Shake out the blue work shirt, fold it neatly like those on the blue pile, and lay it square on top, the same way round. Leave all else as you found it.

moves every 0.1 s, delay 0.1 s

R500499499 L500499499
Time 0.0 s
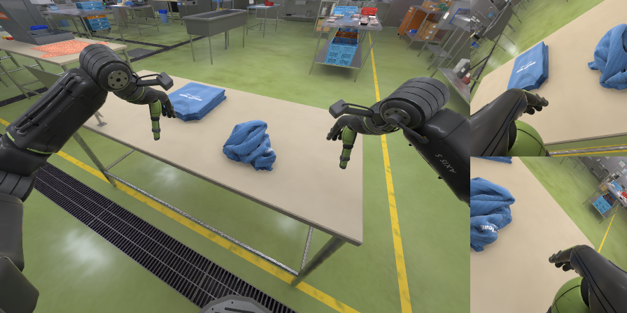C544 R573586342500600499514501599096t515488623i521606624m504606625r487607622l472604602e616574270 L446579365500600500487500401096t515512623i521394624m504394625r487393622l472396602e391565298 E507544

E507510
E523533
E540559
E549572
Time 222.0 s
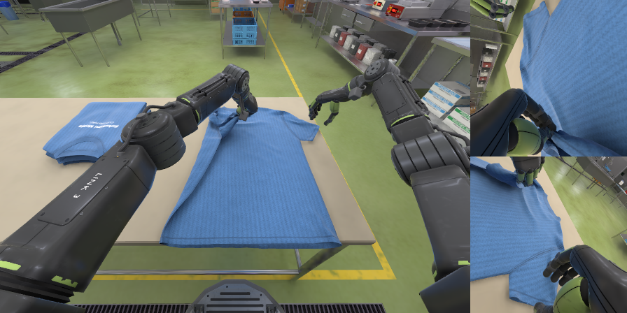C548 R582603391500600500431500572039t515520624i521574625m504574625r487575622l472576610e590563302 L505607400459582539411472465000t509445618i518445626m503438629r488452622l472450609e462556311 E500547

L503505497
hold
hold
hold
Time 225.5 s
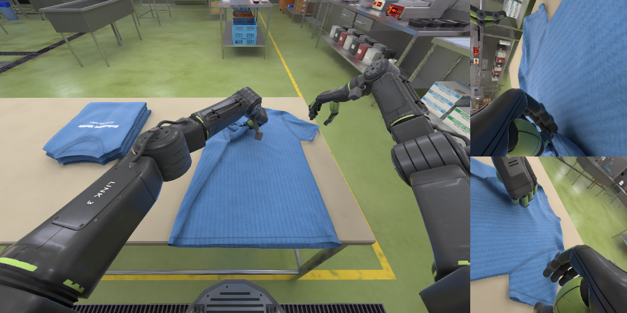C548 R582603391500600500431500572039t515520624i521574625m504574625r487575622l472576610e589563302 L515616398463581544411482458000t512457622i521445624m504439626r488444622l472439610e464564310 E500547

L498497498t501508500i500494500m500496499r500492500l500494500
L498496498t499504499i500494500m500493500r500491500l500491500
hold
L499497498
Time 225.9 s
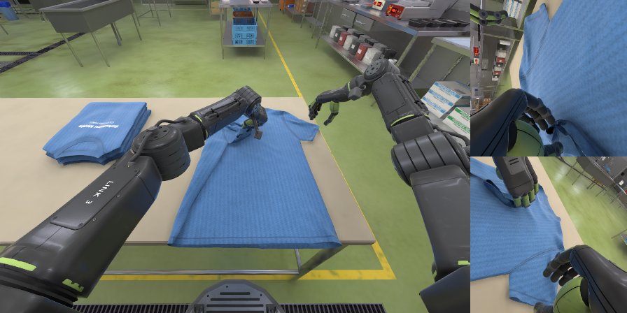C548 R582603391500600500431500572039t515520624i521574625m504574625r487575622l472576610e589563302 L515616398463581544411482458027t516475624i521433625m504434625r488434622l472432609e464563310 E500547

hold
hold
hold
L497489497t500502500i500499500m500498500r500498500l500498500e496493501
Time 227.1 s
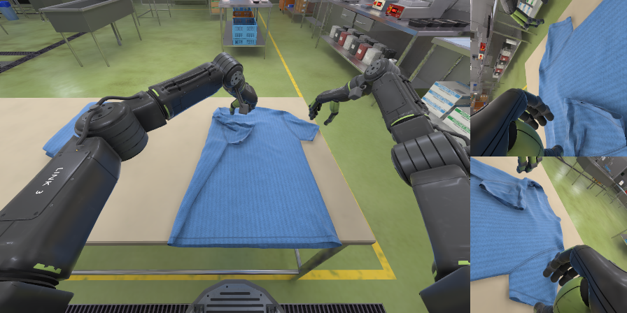C548 R582603391500600500431500572039t515520624i521574625m504574625r487575622l472576610e589563302 L502593393470588537411488456038t515480624i521426625m504426625r488426622l472424609e444553313 E500547

L455481485493498492500i500499500
L454483484493498492500
L453486483493498492500m500499500l500499500
L453489483493497492500
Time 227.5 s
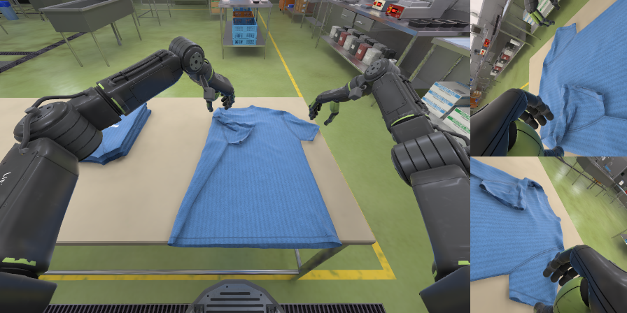C548 R582603391500600500431500572039t515520624i521574625m504574625r487575622l472576610e590563302 L484585386480594527411495454040t515481624i521425625m504426625r488425622l472423609e423551311 E500547

L454491483493497492500
L456493483493497493500e466502484
L459495483494497495500
L460496483495496496500
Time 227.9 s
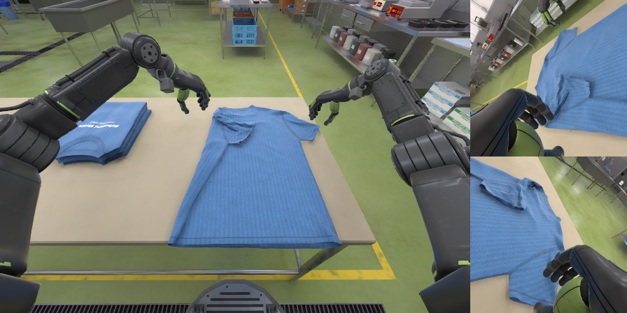C548 R582603391500600500431500572039t515520624i521574625m504574625r487575622l472576610e590563302 L464582379490598517413500450041t515481624i521425625m504425625r488425622l472422609e406553304 E500547

L461497483495496497500
L460496482495496497500
L461496481495496497500
L461497481495495497500
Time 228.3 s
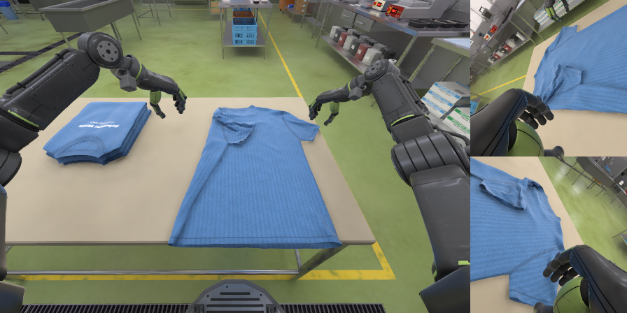C548 R582603391500600500431500572039t515520624i521574625m504574625r487575622l472576610e590563302 L447581371494599510416501445041t515481624i521425625m504425625r488425622l472422609e393555295 E500547

L461497481496495497500e478498478
L460498480496496497500
L462498480495496498500
L468499483496497498500
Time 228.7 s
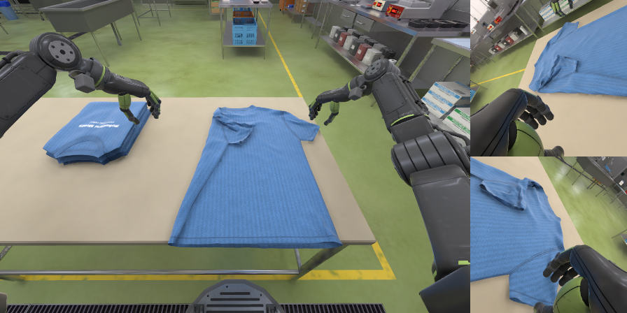C548 R583603391500600500431500572039t515520624i521574625m504574625r487575622l472576610e590563303 L430580363498600503420501439041t515481624i521425625m504425625r488425622l472422609e383554285 E500547

L478499488497498498500
L489499493
hold
hold
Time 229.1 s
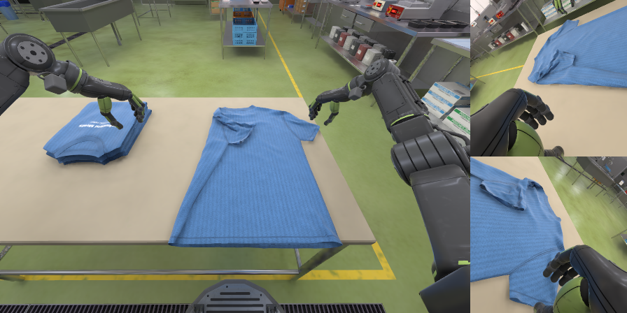C548 R583603391500600500431500572039t515520624i521574625m504574625r487575622l472576610e590563303 L422580359500600500422500437041t515481624i521425625m504425625r488425622l472422609e379555279 E500547

hold
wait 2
L501499499
L502499500
L502499500
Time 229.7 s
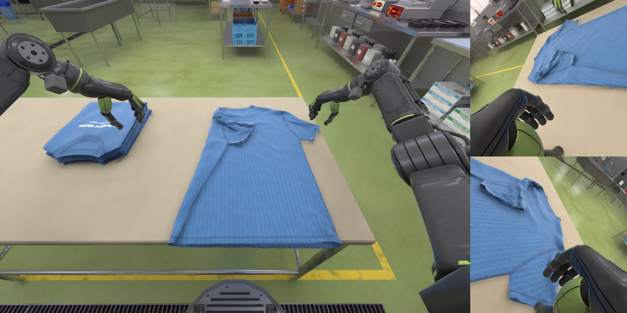C548 R583603391500600500431500572039t515520624i521574625m504574625r487575622l472576610e590563303 L422580359500600500422500437041t515481624i521425625m504425625r488425622l472422609e379555279 E500547

hold
hold
B500499503
B499495515
B497490533
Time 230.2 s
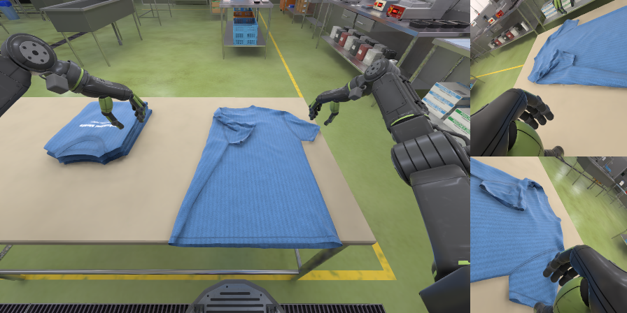C548 R583603391500600500431500572039t515520624i521574625m504574625r487575622l472576610e590563302 L422580359500600500422500437041t515481624i521425625m504425625r488425622l472422609e379555280 E500547

B496486548
B496483555
B496483553
B497487543
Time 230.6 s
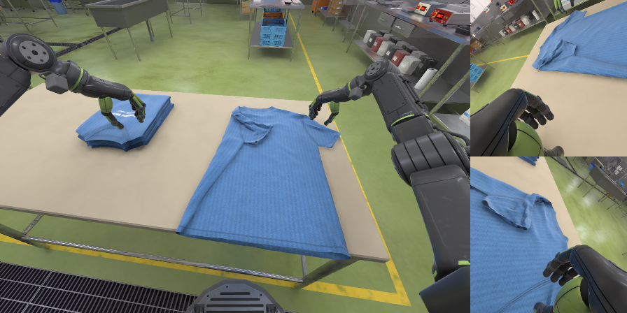C548 R583602391500600500430500572039t515520624i521574625m504574625r487575622l472576610e591563301 L422580359500600500422500437041t515481624i521425625m504425625r488425622l472422609e379555282 E500547

B498492527
hold
hold
hold
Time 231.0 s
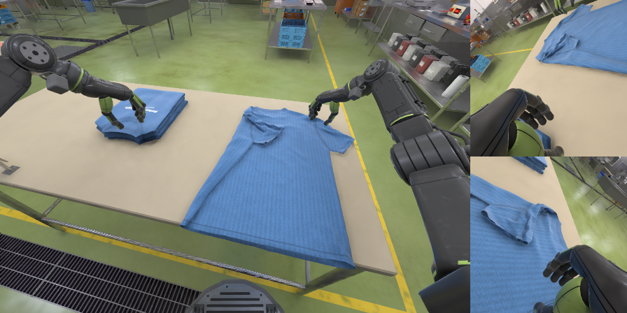C548 R582603391500600500431500572039t515520624i521574625m504574625r487575622l472576610e589563303 L422580359500600500422500437041t515481624i521425625m504425625r488425622l472422609e379555279 E500547

hold
hold
hold
hold
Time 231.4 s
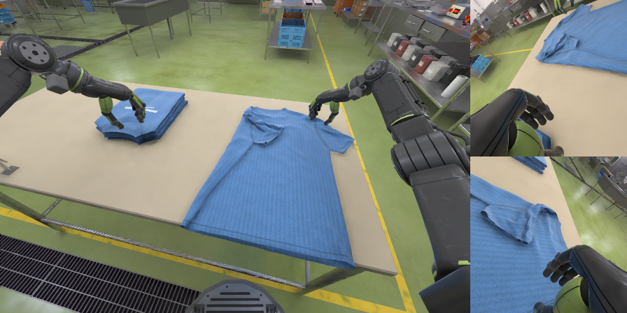C548 R583603391500600500431500572039t515520624i521574625m504574625r487575622l472576610e590563303 L422580359500600500422500437041t515481624i521425625m504425625r488425622l472422609e379555279 E500547

hold
R505500496500501500500
R512502494500502500500t500499500i500501500m500501500r500501500l500501500
R520505492500503500500
R525506490500504500500t500498500i499502500m500502500r500501500l500502500
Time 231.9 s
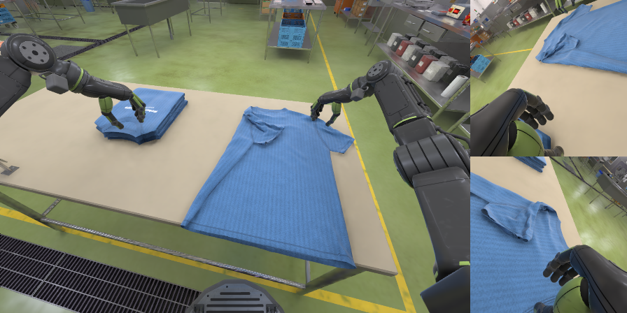C548 R585603390500600500432500573039t515520624i522574625m504574626r487575622l472576610e592564301 L422580359500600500422500437041t515481624i521425625m504425625r488425622l472422609e379555279 E500547

R527507489500504500500r500501500
R526507489500504500500i500501500r500501500
R525507489500505500500
R526507489500505500500t501499500i500501500m500501500r500501500l500501500
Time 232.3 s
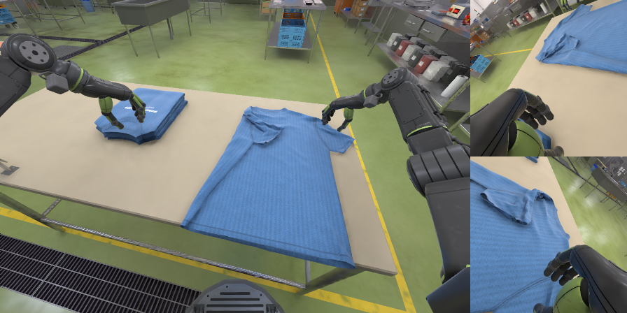C548 R596607386500600500436500577043t514518624i521576625m504576626r487576622l472578610e598567297 L422580359500600500422500437041t515481624i521425625m504425625r488425622l472422609e379555279 E500547

R526507489500504501500r500501500
R525506490500504501500t500499500i500501500r500501500
R521505492500504500500t500499500
R514503494
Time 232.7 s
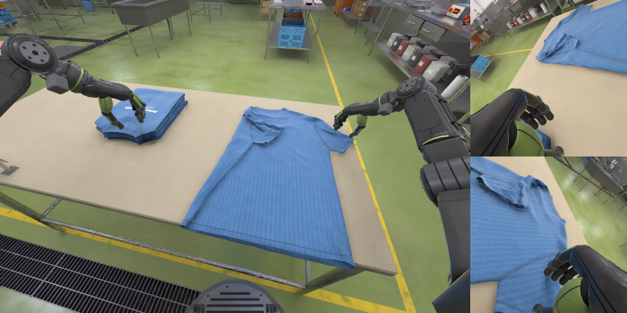C548 R608610382500600500442500581044t515517624i521577625m504577626r487577622l472579610e603569293 L422580359500600500422500437041t515481624i521425625m504425625r488425622l472422609e379555280 E500547

R507501496
hold
hold
hold
hold
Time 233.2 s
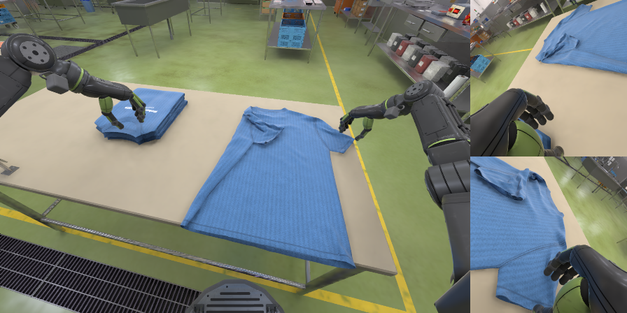C548 R611612380500600500443500582045t515517624i521577625m504577626r487577622l472579610e604569292 L422580359500600500422500437041t515481624i521425625m504425625r488425622l472422609e379555280 E500547

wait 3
E493500
E473500
E453500
E446500
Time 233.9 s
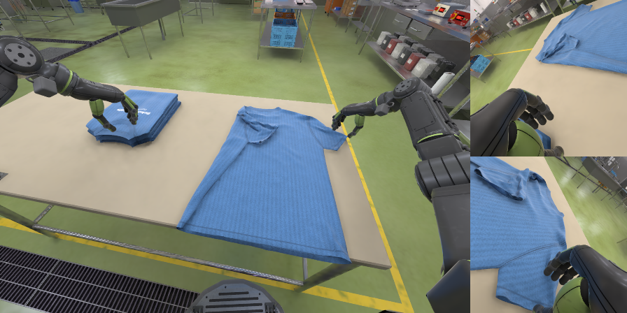C548 R602611387500600500438500579045t515517624i521577625m504577626r487577622l472579610e600569298 L414580354500600500426500433041t515481624i521425625m504425625r488425622l472422609e376555272 E496547

E461500
hold
hold
hold
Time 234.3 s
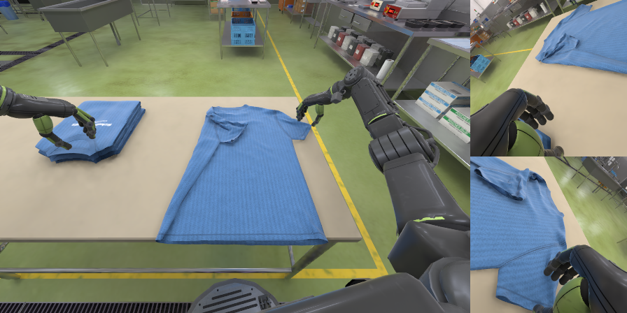C548 R575611401500600500426500568045t515517624i521577625m504577626r487577622l472579610e587569314 L395580339500600500438500422041t515481624i521425625m504425625r488425622l472422609e371555252 E487547

hold
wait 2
R500502499
R500507499
R500512499
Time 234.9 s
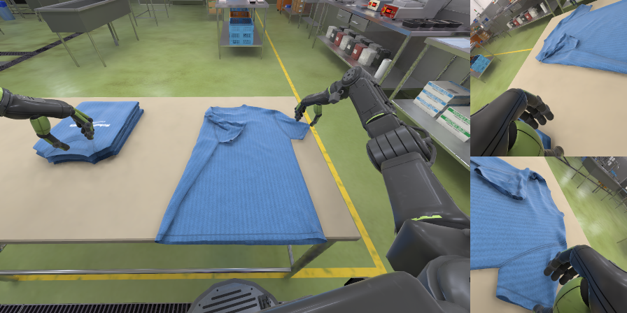C548 R574613402500600500426500567045t515517624i521577625m504577626r487577622l472579610e587569314 L395580339500600500438500421041t515481624i521425625m504425625r488425622l472422609e370555251 E487547

R500514499
R500516499
R500516499
R500512498
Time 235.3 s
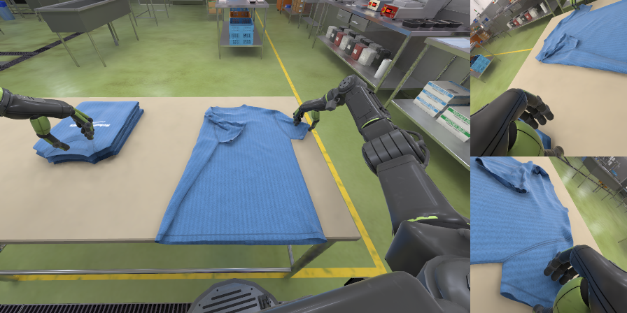C548 R575620402500600499426500567045t515517624i521577625m504577626r487577622l472579610e586571314 L395580338500600500438500421041t515481624i521425625m504425625r488425622l472422609e371555251 E487547

R500508498
R500504499
Rm500501500
hold
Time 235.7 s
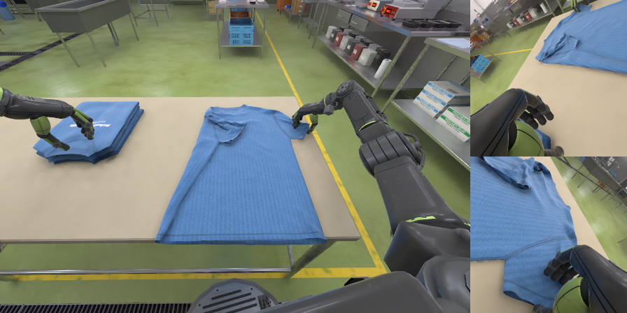C547 R574622402500600500426500567045t515517624i521577625m504576625r487577622l472579610e585573315 L395580339500600500438500421041t515481624i521425625m504425625r488425622l472422609e371555251 E487547

hold
Rt500501500i500499500r500496500l500496500
Rt500505500i500497500m500500501r500494500l500494500
Rt501510499i500495499m500498500
Rt501512498i500494499m500497500
Rt501510498i500494499m500496500r500497500l501498500
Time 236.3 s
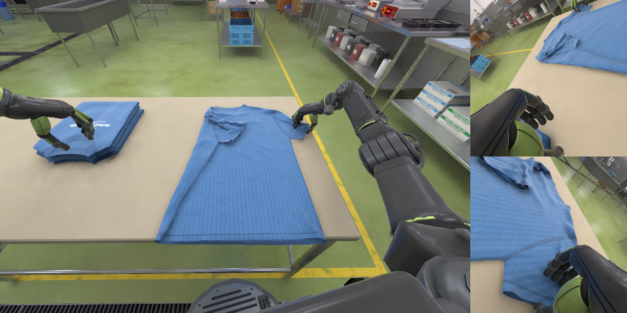C547 R574622402500600500426499567038t515521624i521574625m504575625r487572622l472574610e585573315 L395580339500600500438500421041t515481624i521425625m504425625r488425622l472422609e371555252 E487547

Rt500506499r500497500l501497500
Rt500504500i500496500m500497500r500496500l500496500
Rm500498500r500497500
Rt500502500i500497500m500497500r500497500l500497500
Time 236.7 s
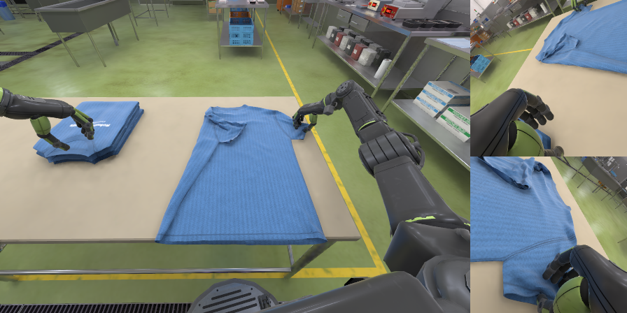C548 R574622402500600500426500567024t516531622i521568624m504571624r487569622l473571610e585573315 L395580339500600500438500421041t515481624i521425625m504425625r488425622l472422609e371555251 E487547

Rt500502500i500497500r500497500l500497500
Rt500503500i500496500m500497501r500497500
Rt500504499i500496499l500497500
Rt500506498i500495499m500497500r500497500
Rt500506499i500496499m500497500r500497500l500497500
Rt500506499i500496500m500497500
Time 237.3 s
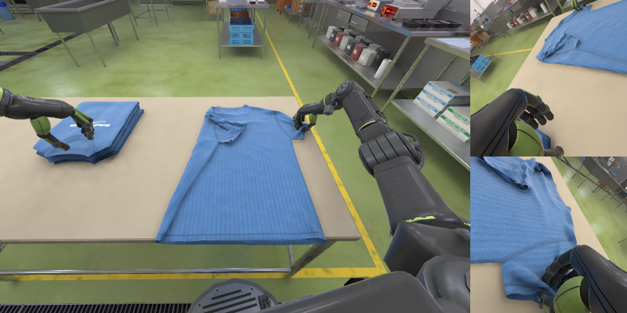C547 R574622402500600500426500567013t516536622i521562624m504566624r487563622l472565610e585573315 L395580339500600500438500421041t515481624i521425625m504425625r488425622l472422609e371555251 E487547

Rt500508498i499495499m500496500r500498500l500498500
Rt501509496i499493498m500496499r500498500l500497500
Rt501508497m500496499r500497500
R501501498500501500500t501508497i500493498l500497500
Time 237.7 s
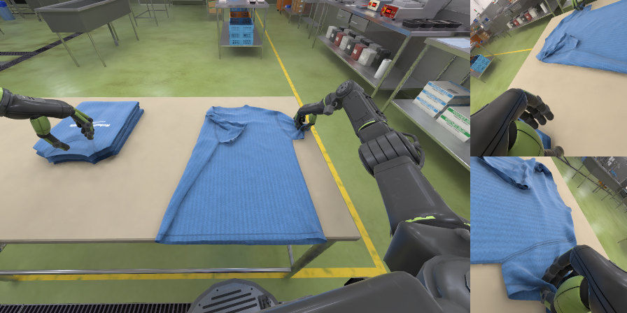C548 R574623402500600500426500567002t516543620i520559624m504561624r487560622l472563610e585573315 L395580339500600500438500421041t515481624i521425625m504425625r488425622l472422609e371555251 E487547

Rt501510497i500492498m500497500
R501500498t501510496m500497500r500499500
Rt501509497m500496500r500498500l500498500
Rt501512495i500490497m500496499
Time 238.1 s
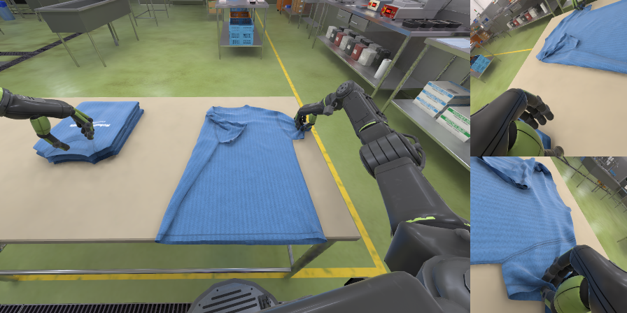C547 R574623402500600500427500568000t516544621i521559624m504559624r487557622l472559610e585573314 L395580339500600500438500421041t515481624i521425625m504425625r488425622l472422609e371555251 E487547

Rr500498500
Rt502518492i499486495m501494498l501498500
hold
Rt502520490i499484494m501494498r500499500
Rt503520490m500493498r500498500l500499500
Rt503521490i500483494
Rt503521489i499483493l500499500
Rt502522489i499482493m500493497r500499500l500498500
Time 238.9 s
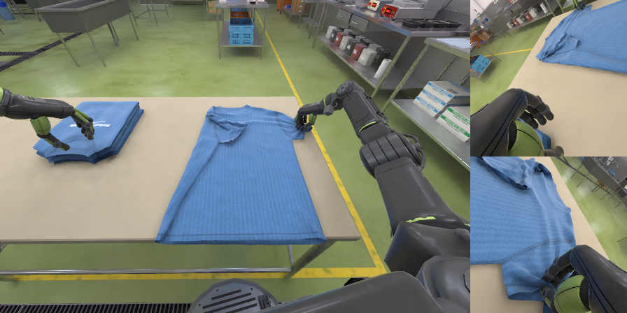C547 R574622402500600500427499568000t517545621i522558625m504557624r487554622l473556610e585573314 L395580339500600500438500421041t515481624i521425625m504425625r488425622l472422609e371555251 E487547

Ri498482493r500498500
hold
Rm501493497
Rt503523488
hold
Rm500493497
hold
Ri500481492
Rl500499500
hold
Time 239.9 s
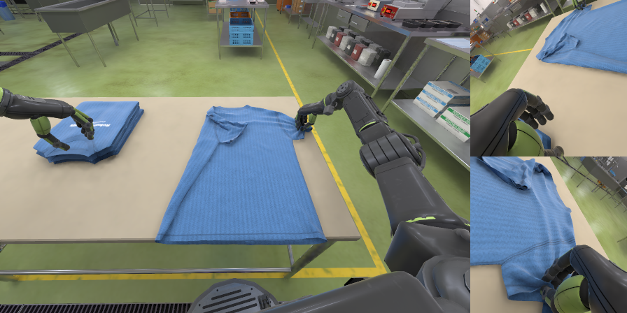C547 R574622402499600500427499568000t517545621i521558626m504556624r487552622l473554610e585573314 L395580339500600500438500421041t515481624i521425625m504425625r488425622l472422609e371555252 E487547

hold
R499496498502499499500m501493497
R497489499505497498500
R494480500508496498500
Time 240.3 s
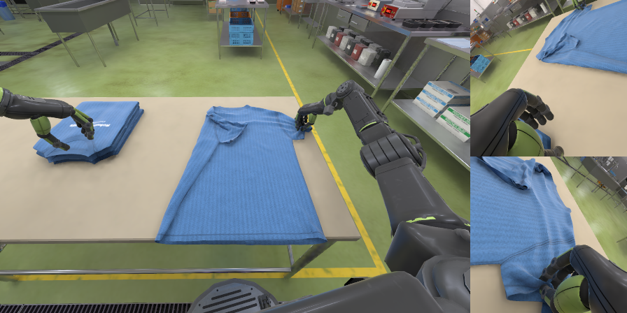C548 R574622402500600501426499568000t518545621i525557625m504555624r487552622l473553610e586574313 L395580339500600500438500421041t515481624i521425625m504425625r488425622l472422609e371555251 E487547

R490474500510495498500e515500492
R488474500509495498500
R486475500507495497500
R484476500505495497500
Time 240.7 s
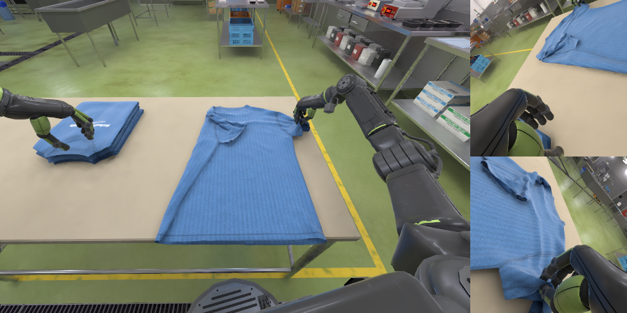C548 R570613403504599514422494562000t518545621i525557625m504555624r487552622l473553610e592574310 L395580338500600500438500421041t515481624i521425625m504425625r488425622l472422609e370555251 E487547

R483476501504496497500
R481477501504496497500
R479477500505496497500
R479479499505496496500
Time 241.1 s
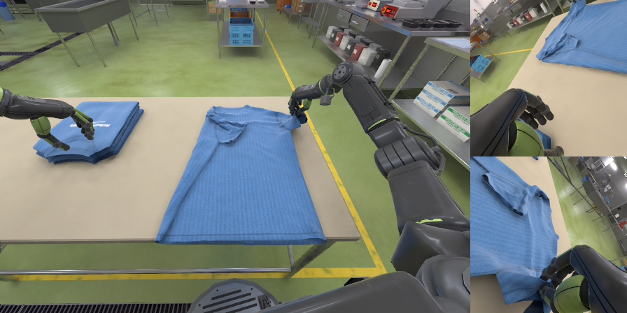C548 R563603404507597522417494556000t518545621i525557625m504555624r487552622l473553610e592572311 L395580339500600500438500421041t515481624i521425625m504425625r488425622l472422609e371555251 E487547

R479481499504496496500
R478483500503496497500
R477484500503496496500
R475485500503497495500
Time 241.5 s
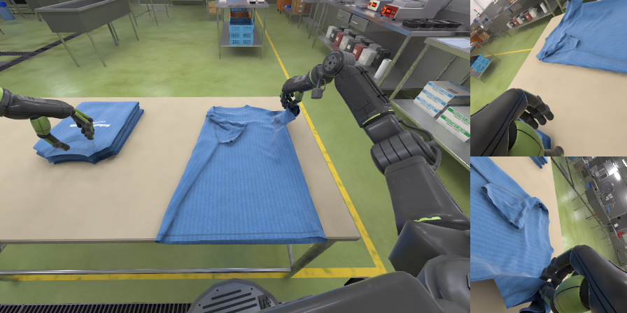C548 R554595405511595528414495550000t518545621i525557625m504555624r487552622l473553610e589570313 L395580339500600500438500421041t515481624i521425625m504425625r488425622l472422609e371555251 E487547

R475485499503498495500
R474486499503497495500
R473488499502497495500
R473491499502498495500
